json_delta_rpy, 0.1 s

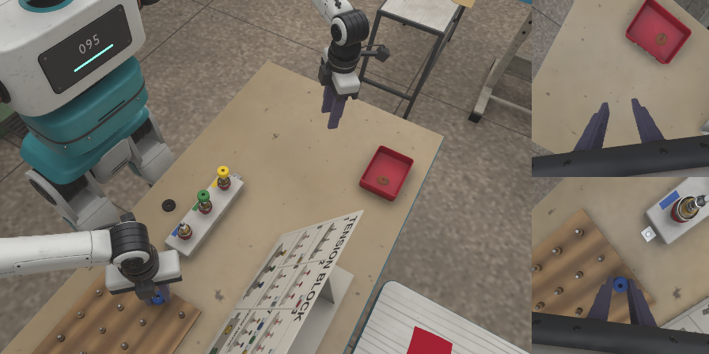R 468 -236 25, 0 0 -100, 66 75 0, 26. L 534 338 130, 0 0 -100, 73 -68 0, 44. Base. Camera 801 -361 915, -30 48 -83, 82 58 3

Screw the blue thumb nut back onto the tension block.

{"right": {"position": {"x": -0.7, "y": 0.7, "z": 3.0}, "rotation": {"roll": 0.0, "pitch": 0.0, "yaw": 1.0}, "grip": 0.11}}
